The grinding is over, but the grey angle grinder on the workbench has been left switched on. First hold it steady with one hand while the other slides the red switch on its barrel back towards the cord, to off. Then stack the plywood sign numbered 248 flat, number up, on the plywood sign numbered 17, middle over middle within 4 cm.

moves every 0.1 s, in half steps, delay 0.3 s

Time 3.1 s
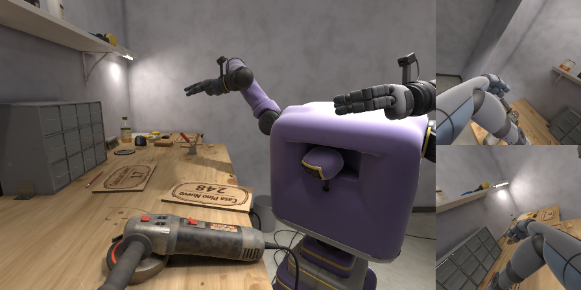C514 R475497454410537479476498597083t517489604i526592607m507592607e522471511 L559503353413525543545504589082t517511604i526408607m507408607e636549314

R502498501 L502498501
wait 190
Rt514506501i500493500m500493500
Rt516511501i500483502m500483502
Rt514522502i500483501m500483501
Rt508529501i500484500m500484500
Rt504531497i500485499m500485499
Rt503531493i500487499m500487499
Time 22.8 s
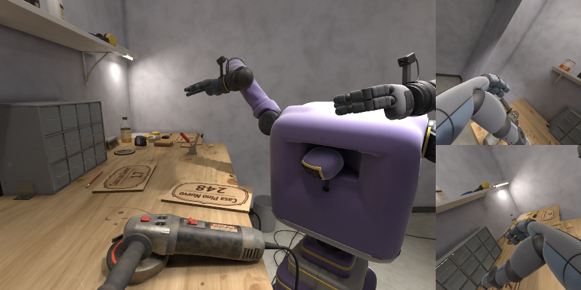C514 R475497454410537479476498597068t530497606i526581608m507581608e522471511 L559503353413525543545504589082t517511604i526408607m507408607e636549314

Rt503529489i500488499m500488499
Rt502526487i500489499m500489499
Rt501522486i500489499m500489499
Rt500514489i500489498m500489498
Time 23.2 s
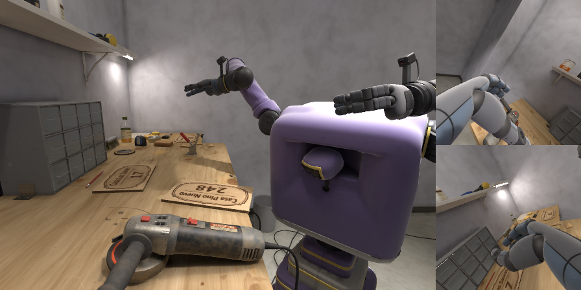C514 R475497454410537479476498597013t536534603i526563607m507563607e522471511 L559503353413525543545504589082t517511604i526408607m507408607e636549314

Rt500508493i500489497m500489497
Rt500505496
Rt500504497
Rt501503498i500497499
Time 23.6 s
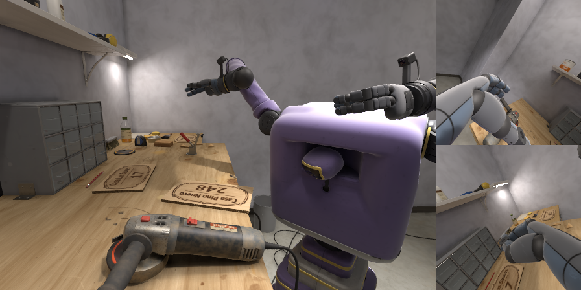C514 R475497454410537479476498597000t538557589i526550606m507550606e522471511 L559503353413525543545504589082t517511604i526408607m507408607e636549314

R503496503
R505494504t504502496
Rt511503492
Rt511503492
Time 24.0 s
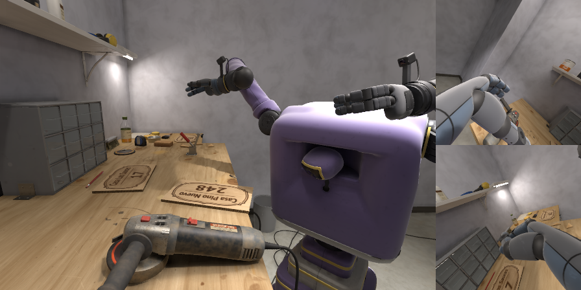C514 R475497454410537479476498597000t541560588i526544604m507544604e522471511 L559503353413525543545504589082t517511604i526408607m507408607e636549314

Rt511503492
Rt510504491
Rt507503492
Rt505502494
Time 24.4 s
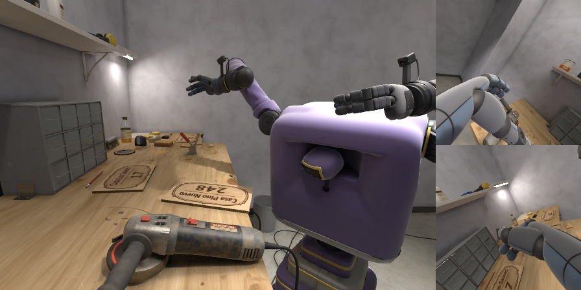C514 R476496454410537479476498597000t552563580i526543604m507543604e522471512 L559503353413525543545504589082t517511604i526408607m507408607e636549314

Rt502501497
hold
R501500503498500499500
R499506504495500496500
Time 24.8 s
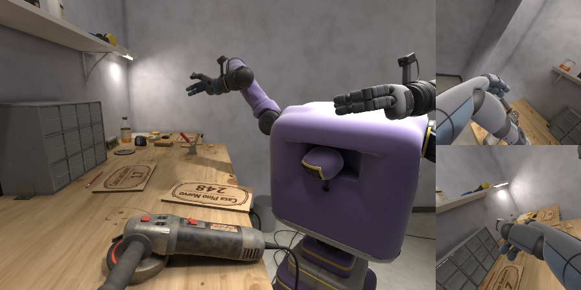C514 R476496454410537479476498597000t560566571i526543604m507543604e522471512 L559503353413525543545504589082t517511604i526408607m507408607e636549314

R495516509489502490500e495508507
R492528512483502483500t499500500e497512514
R490538511476502477500e495520521
R488548511469502472500t499500499e491528526
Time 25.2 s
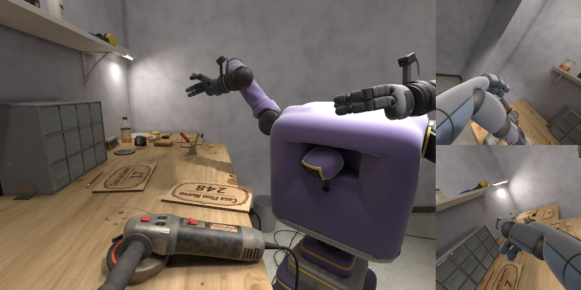C514 R475498455410538478476501597000t561567570i526543604m507543604e522472512 L559503353413525543545504589082t517511604i526408607m507408607e636549314

R489556507463502468500e487536530
R493564502454502463500e486542533
R498570493449504459500t499500499e484548535
R505572480442504454500e481554531
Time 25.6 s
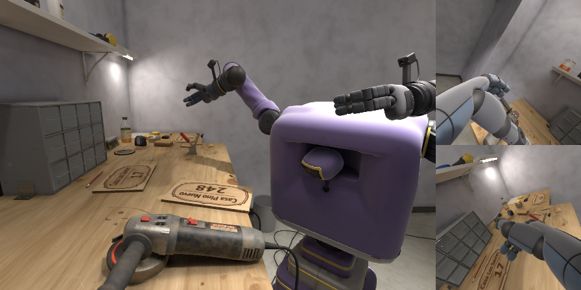C514 R472508456418549470480524595000t560567570i526543604m507543604e521476517 L559503353413525543545504589082t517511604i526408607m507408607e636549314

R510572465437504450500e477562528
R517566451430506446500t501500501e474568525
R524554437427508442500t502500501e470574519
R529540423424510439500t502500501e466578511
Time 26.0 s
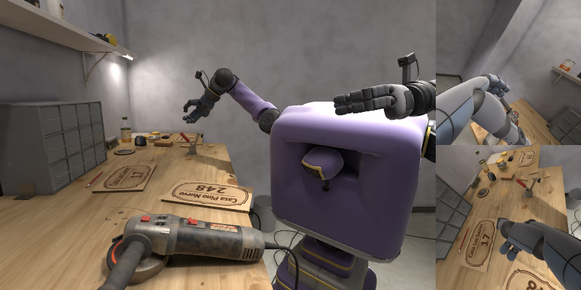C514 R472523452435557449496564577000t559567569i526543604m507543604e517487525 L559503353413525543545504589082t517511604i526408607m507408607e636549314

R532524414423512435500
R533506406425512431500
R531488401428512428500e454582480
R527474399430514422500e452580468
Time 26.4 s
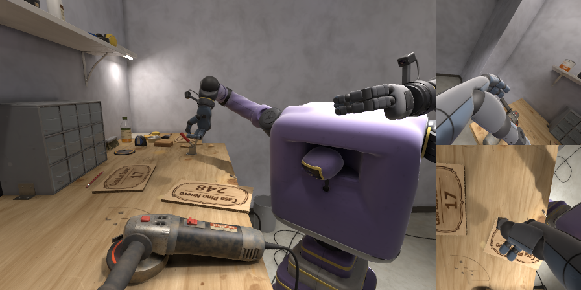C514 R477534437455545423536588531000t561567570i526543604m507543604e512503530 L559503353413525543545504589082t517511604i526408607m507408607e636549314

R522462402437514421500e454570463
R517454404443514421500e452564449
R510454406452514420500e453556441
R503456406461514418500e456544433
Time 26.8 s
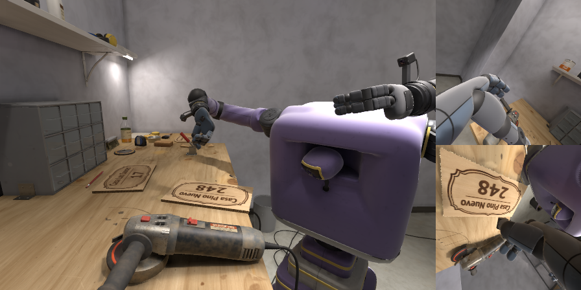C514 R483530415466521408580557483000t561567570i526543604m507543604e503520526 L559503353413525543545504589082t517511604i526408607m507408607e636549314

R501460407468514421500e458534426
R500472411478512424500e463526425
R499480413487512430500e466516422
R501488413494512434500e470508422
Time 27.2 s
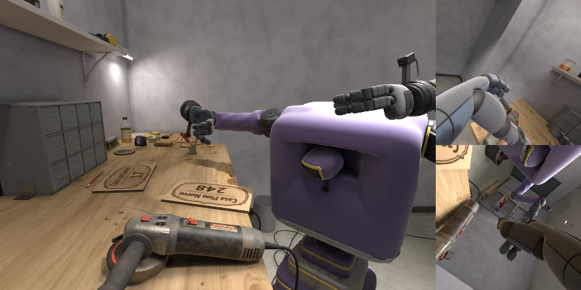C514 R484521394466511407593492465000t561567570i526543604m507543604e493531514 L559503353413525543545504589082t517511604i526408607m507408607e636549314

R503498418498512438500e476502424 L504496501
R506506424504512446500e480494429
R508512429508512452500
R509514438510512459500
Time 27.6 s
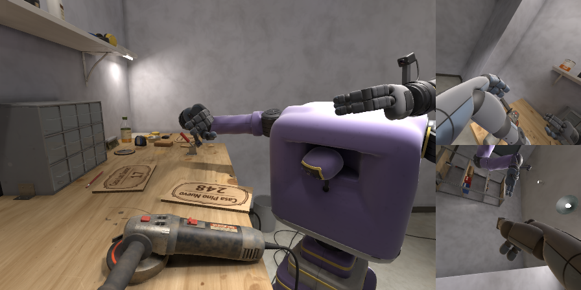C514 R483518375466521408573444460000t561567570i526543604m507543604e486535498 L559503353413525543545504589082t517511604i526408607m507408607e636549314

R510516446510510465500e492486444
R511518455512510472500e495488449
R509518463512510477500
R508514471510510482500
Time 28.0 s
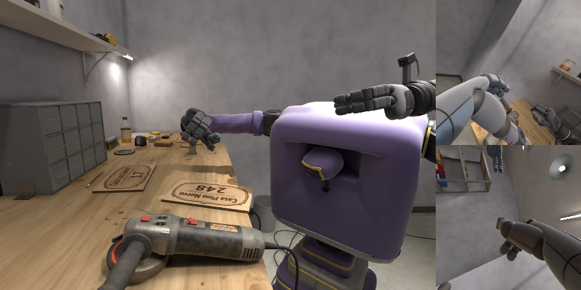C514 R484522360469538413545425451000t561567570i526543604m507543604e483531484 L559503353413525543545504589082t517511604i526408607m507408607e636549314

R508510477509508486500
R505506485505504491500
R505504493504502495500
R503500499
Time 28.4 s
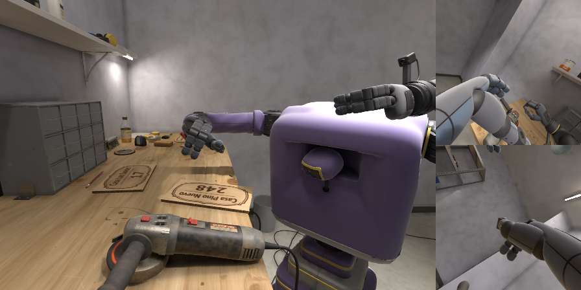C514 R486526352471550419529424442000t561567570i526543604m507543604e482529475 L560503353413525543545504589082t517511604i526408607m507408607e636549314

hold
hold
hold
hold
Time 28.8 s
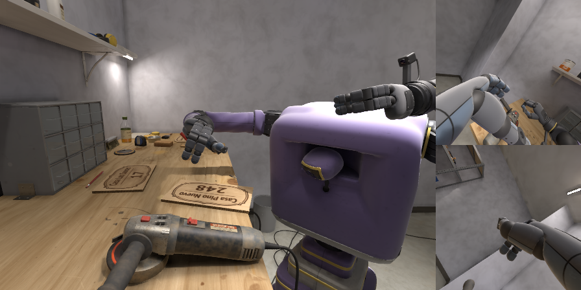C514 R486527350471553420525424440000t561567570i526543604m507543604e482527472 L560503353413525543545504589082t517511604i526408607m507408607e636549314

hold
hold
hold
R502504501502498501500 L492522497503494492500
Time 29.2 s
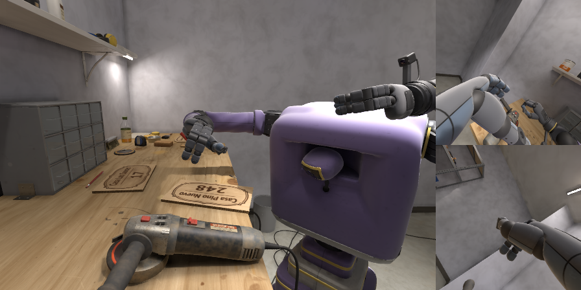C514 R486527350471553420525424440000t561567570i526543604m507543604e482527472 L560503353413525543545504589082t517511604i526408607m507408607e636549314

R501514498504496499500 L479548493505486480500
R500522494507496498500 L467574486508478471500
R500526494509494499500 L458590481510472465500
R498528493511494500500 L454598480510470461500
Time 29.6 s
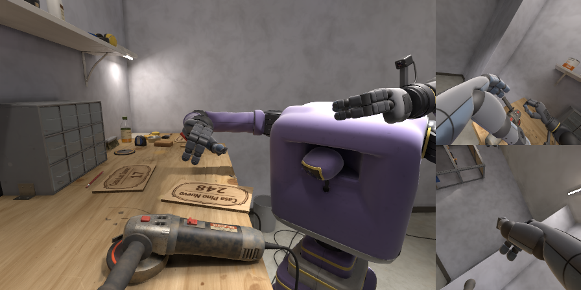C514 R486529350472554421526425439000t561567570i526543604m507543604e482527472 L558507352413528541542500591082t517511604i526408607m507408607e635549314

R498530493511494498500 L455598482510472461500e462510518
R501530492510492497500 L453600482511472463500e463512521
R501530492510492497500 L453600483510472465500e462516525
R498530493511494498500 L448598490508478471500e463522527
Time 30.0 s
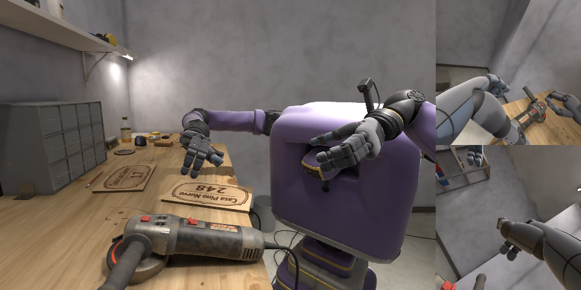C514 R486535348476560424528429435000t561567570i526543604m507543604e482525471 L548527348416548526521485596082t517511604i526408607m507408607e628552317

R500528494511494500500 L446594498505484479500
R502524494509494499500 L450582504502492488500
R502520494507494498500 L457564508
R501514496506496500500 L468544508
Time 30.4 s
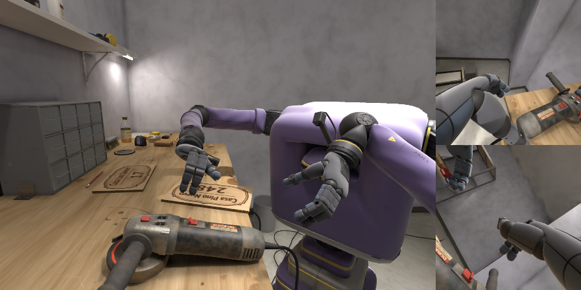C514 R485543346481566428530434431000t561567570i526543604m507543604e482522468 L537550344426566516499475597082t517511604i526408607m507408607e620555322

R501508498504498499500 L479528505
R503502499 L490514503
hold
hold
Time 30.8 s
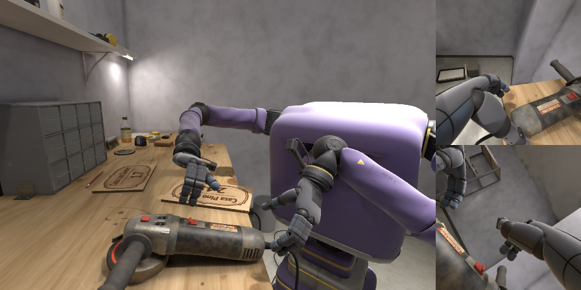C514 R485547345484570430532437429000t561567570i526543604m507543604e483519465 L528563345428568515496475597082t517511604i526408607m507408607e616561327

hold
hold
R502496501
L504494501
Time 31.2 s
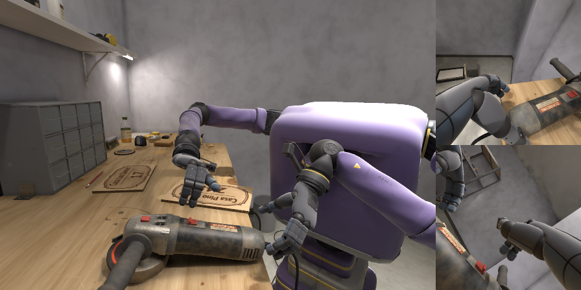C514 R485548345484570431532437429000t561567570i526543604m507543604e483519464 L527565345428568515496475597082t517511604i526408607m507408607e615562328

L506494502
hold
hold
hold
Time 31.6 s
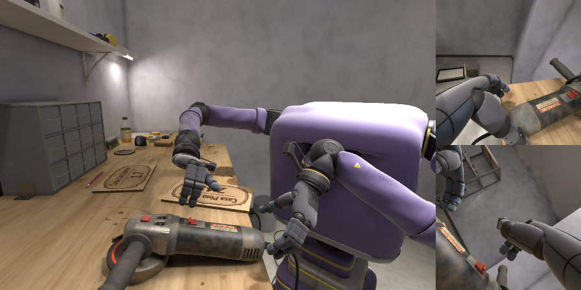C514 R485548345484570431532437429000t561567570i526543604m507543604e483519464 L527564345428568515496475597082t517511604i526408607m507408607e615562328

hold
hold
hold
hold
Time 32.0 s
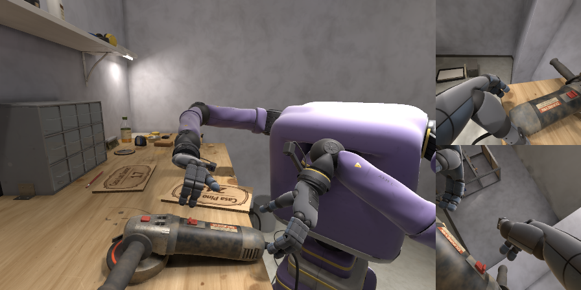C514 R485548345484570431532437429000t561567570i526543604m507543604e483519464 L528564345428568515496475597082t517511604i526408607m507408607e616562328

hold
hold
hold
hold
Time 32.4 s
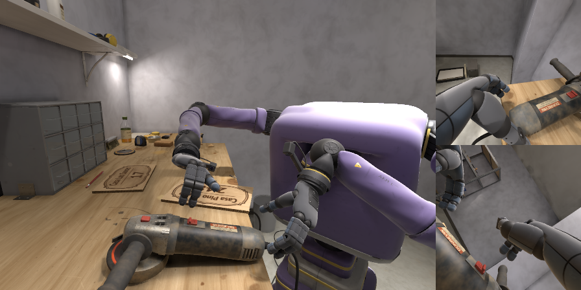C514 R485548345484570431532437429000t561567570i526543604m507543604e483519464 L528564345428568515496475597082t517511604i526408607m507408607e616562328

hold
hold
hold
hold
